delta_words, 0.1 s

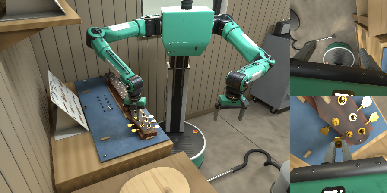R -65 705 933, 0 100 0, 99 0 -17, 16. L 391 636 820, 0 100 0, -100 0 0, 110. Base. Camera 833, -1 52 85, 100 2 0

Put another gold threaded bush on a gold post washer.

R right 30 up 1 near 4 ccw 18 close 16 L right 0 tipaway 0 B500500500
